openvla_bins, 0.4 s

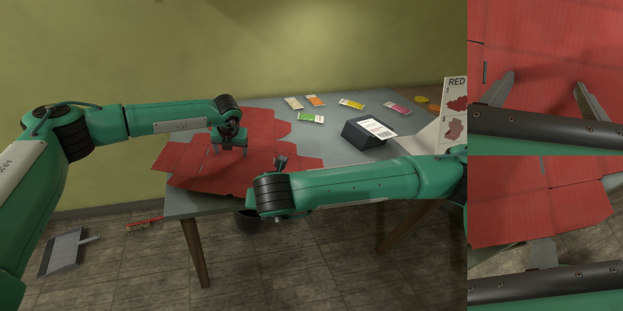R 95 141 601, 10 32 94, 98 11 -14, 0. L -10 -12 764, 5 53 85, 98 12 -13, 90. Base. Head 5 43. Camera 526, 0 -73 -68

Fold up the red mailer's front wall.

136 76 133 111 126 131 0 128 128 128 128 128 128 209 128 128 128 128 128
